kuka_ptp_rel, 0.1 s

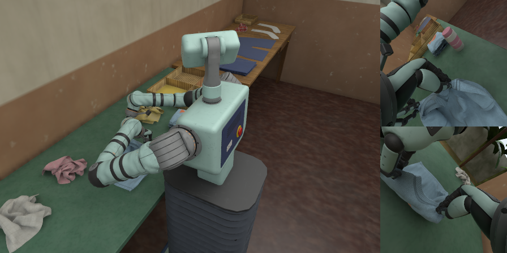R joints 47 29 -39 82 100 -86 -22, 488 -63 113, 0 0 -100, 5 100 0, 0, tips 10 36 103, 17 34 102, 4 47 108. L joints 55 27 -65 102 81 -67 11, 368 -63 114, -1 0 -100, -9 100 0, 0, tips 12 -32 105, 18 -40 105, 5 -42 104. Torso joints 306. Base. Camera -297 767 1016, 37 -71 -60, -88 -47 2

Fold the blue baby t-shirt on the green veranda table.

R: PTP_REL {A1 -1.05, A2 0.41, A3 0.48, A4 -0.86, A5 0.16, A6 0.35, A7 -2.14}
L: PTP_REL {A1 -0.31, A2 -2.08, A3 -0.38, A4 -2.41, A5 -1.11, A6 0.65, A7 -0.75}
